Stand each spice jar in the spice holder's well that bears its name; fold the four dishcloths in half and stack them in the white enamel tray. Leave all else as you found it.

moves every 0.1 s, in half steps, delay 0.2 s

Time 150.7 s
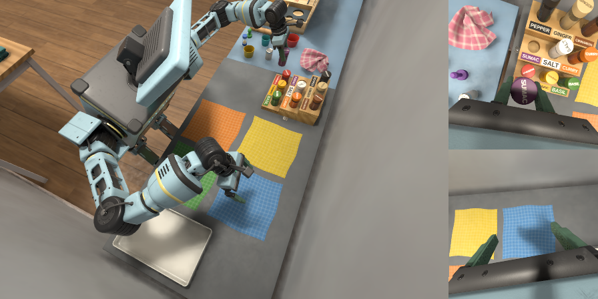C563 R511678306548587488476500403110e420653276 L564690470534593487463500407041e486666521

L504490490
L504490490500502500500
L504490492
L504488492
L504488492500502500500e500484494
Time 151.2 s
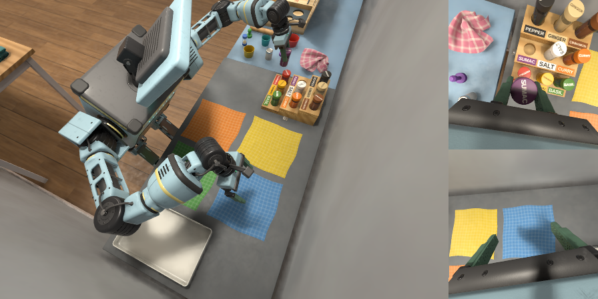C563 R511678306548587488476500403110e420653276 L565688467534593486461500408041e489664518

L502490494
L502488496e496478498
L502494496e490462500
L502490496e482436499
L502490498
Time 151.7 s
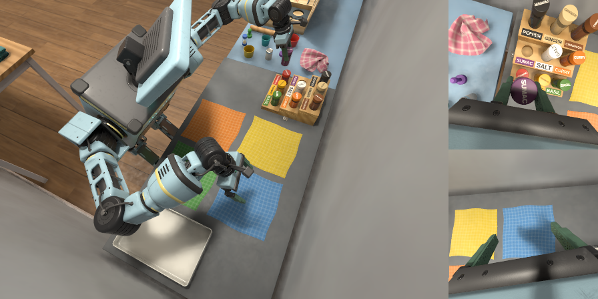C563 R511678306548587488476500403110e420653276 L566686465534593486460500408041e489659518

L502486502500500498500
L500494502
L500498500
hold
hold
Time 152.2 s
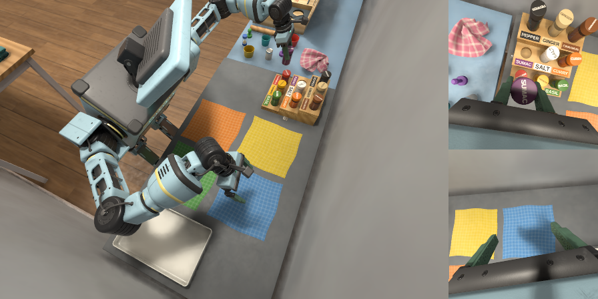C563 R510678306548587488476500403110e420653276 L566684465535593485460501408041e487652517

L500498500
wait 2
L514504493500498500500
L533510486500496500500
L549514476500494500500
L559516473500492500500
